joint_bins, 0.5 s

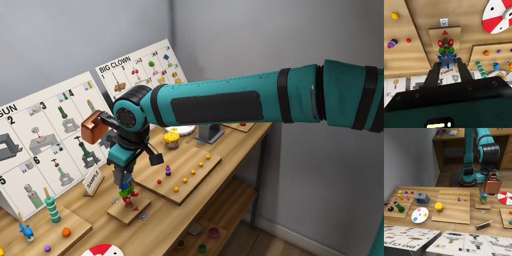R joints -26 -2 108 0 56 0, 632 279 114, 27 13 -95, -44 90 0, 41. Camera 50 528 645, 65 -54 -54, -64 -77 -1

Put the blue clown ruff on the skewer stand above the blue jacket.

128 128 128 128 128 128 125
